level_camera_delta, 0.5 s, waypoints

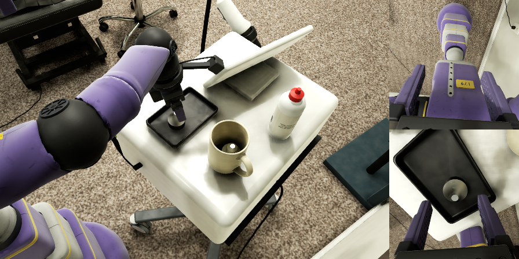R -22 551 403, 18 98 6, 32 0 -95, 56. L -256 269 384, 0 100 0, 55 0 -83, 68. Camera 1646, 3 85 53, 100 -3 0

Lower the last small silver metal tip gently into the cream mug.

R499552502 L500500500
